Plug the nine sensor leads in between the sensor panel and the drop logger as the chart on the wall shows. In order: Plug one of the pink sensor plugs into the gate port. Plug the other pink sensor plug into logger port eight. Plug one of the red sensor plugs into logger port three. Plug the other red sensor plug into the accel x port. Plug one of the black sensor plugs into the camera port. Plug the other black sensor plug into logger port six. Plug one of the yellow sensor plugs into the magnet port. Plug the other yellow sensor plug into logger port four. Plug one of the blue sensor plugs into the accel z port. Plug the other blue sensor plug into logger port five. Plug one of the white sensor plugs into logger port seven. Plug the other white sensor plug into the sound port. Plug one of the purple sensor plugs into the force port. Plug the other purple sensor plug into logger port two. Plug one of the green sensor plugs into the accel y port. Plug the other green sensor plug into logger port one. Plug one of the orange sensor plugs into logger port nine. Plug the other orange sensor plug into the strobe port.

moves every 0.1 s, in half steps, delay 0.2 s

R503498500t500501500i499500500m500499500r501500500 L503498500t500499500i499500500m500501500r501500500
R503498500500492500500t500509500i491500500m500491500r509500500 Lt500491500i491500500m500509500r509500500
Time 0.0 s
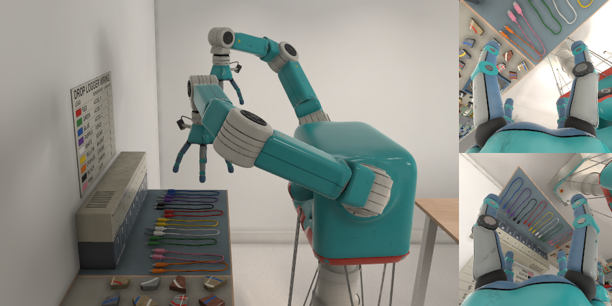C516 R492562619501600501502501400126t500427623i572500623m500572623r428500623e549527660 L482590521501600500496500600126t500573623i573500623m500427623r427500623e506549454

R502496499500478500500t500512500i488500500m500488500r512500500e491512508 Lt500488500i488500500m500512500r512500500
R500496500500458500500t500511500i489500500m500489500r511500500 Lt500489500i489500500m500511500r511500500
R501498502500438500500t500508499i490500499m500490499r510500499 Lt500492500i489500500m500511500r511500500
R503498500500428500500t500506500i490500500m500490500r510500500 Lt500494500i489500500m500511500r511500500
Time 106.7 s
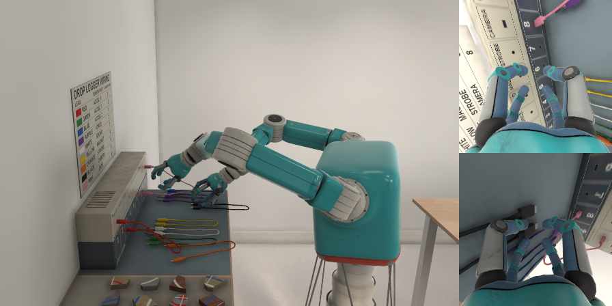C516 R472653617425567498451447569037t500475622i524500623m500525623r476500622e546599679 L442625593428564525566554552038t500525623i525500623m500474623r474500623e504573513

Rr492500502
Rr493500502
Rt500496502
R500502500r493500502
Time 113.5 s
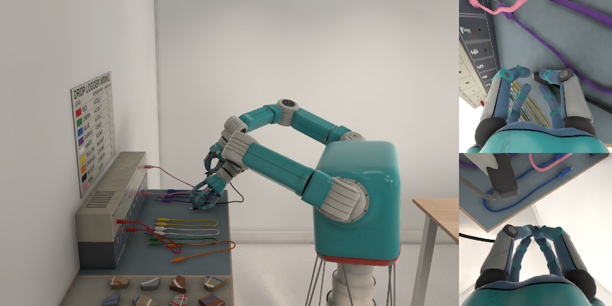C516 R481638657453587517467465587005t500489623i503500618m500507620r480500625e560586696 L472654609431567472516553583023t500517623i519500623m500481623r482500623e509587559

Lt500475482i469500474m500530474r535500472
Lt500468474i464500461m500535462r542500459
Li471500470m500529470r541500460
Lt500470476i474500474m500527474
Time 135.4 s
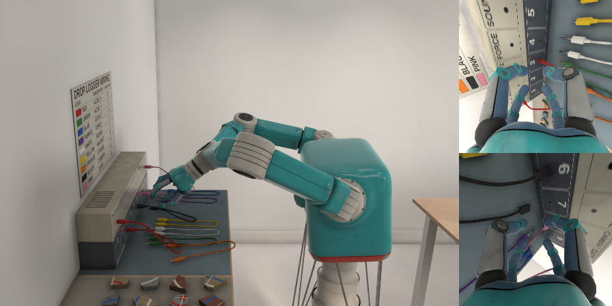C516 R443640609428567517470448580039t500475623i527500623m500527623r473500623e515593665 L447625553424565498544554572035t500524623i524500623m500475623r476500623e512570490

Rt500501500i499500500m500498500r501500500
Ri499500500
hold
hold
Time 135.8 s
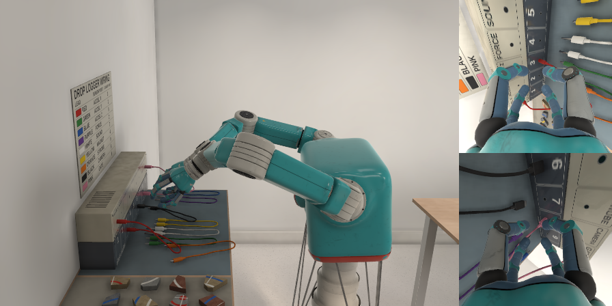C516 R443639611427567516469447579032t500477623i523500623m500523623r477500623e515592666 L447625553424565498544554572035t500524623i524500623m500475623r476500623e512570490

R491510492500498500500t500495500i504500500m500505500r495500500
R479522484
R471534478500496500500
R469538476500496500500
R478536487
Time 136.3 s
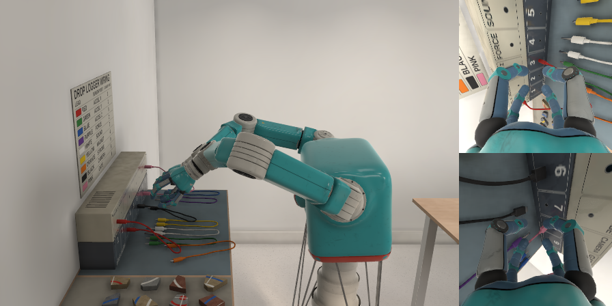C516 R439643608427567515468448579040t500473623i526500623m500526623r473500623e514594663 L447625553424565498544554572035t500524623i524500623m500475623r476500623e512570490

R490528495
R497524500
R498520501
R498512501
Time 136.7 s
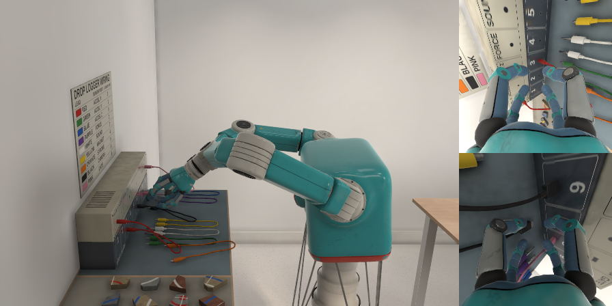C516 R435651606427567514467448578042t500472623i527500623m500528623r472500623e513601658 L447625553424565498544554572035t500524623i524500623m500475623r476500623e512570490

R500504500
hold
hold
R500498500t500498501r499500501
R498496501
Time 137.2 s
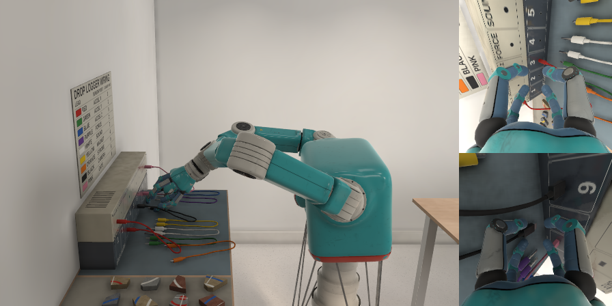C516 R434653606427567514467448578040t500474623i527500623m500528623r473500623e513602658 L447625553424564498544554572035t500524623i524500623m500475623r476500623e512570490

R498504501t500497501
R500512500t500503500i497500500m500496500r503500500
R503514500t500511500i489500500m500488500r512500500
R501516502t500511500r511500500
